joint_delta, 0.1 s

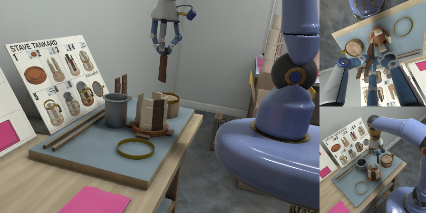R joints 1 5 -5 105 0 70 -46, 440 -40 1084, 0 -1 -100, 76 65 0, 4, tips 0 -18 146, 5 3 145, -5 3 145. Torso joints 518. Base. Camera 179 833 1220, 26 -91 -33, -95 -31 9

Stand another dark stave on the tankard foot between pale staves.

R497479506552497479471504t500517492i479488484m521488484 B500500500
